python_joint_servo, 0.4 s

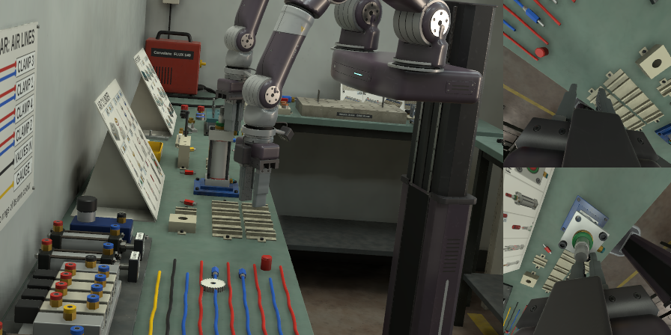R joints -16 33 38 90 -1 19 75, 418 -83 183, 0 0 -100, -85 -52 0, 13. L joints 20 56 29 70 0 25 -1, 473 339 110, 0 0 -100, 34 -94 0, 39. Torso joints 925. Base. Camera 931 1868 543, -27 -93 -22, -96 26 9
right.servo_j([-0.286, 0.570, 0.667, 1.564, -0.010, 0.338, 1.314])
right.gripper.move(0.013)
left.servo_j([0.350, 0.974, 0.509, 1.227, 0.007, 0.430, -0.009])
left.gripper.move(0.039)
torso.move(0.925)
base.move(0.000, 0.000, 0.000)

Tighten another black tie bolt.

right.servo_j([-0.287, 0.574, 0.666, 1.553, -0.013, 0.344, 1.944])
right.gripper.move(0.000)
left.servo_j([0.350, 0.973, 0.510, 1.228, 0.008, 0.429, -0.010])
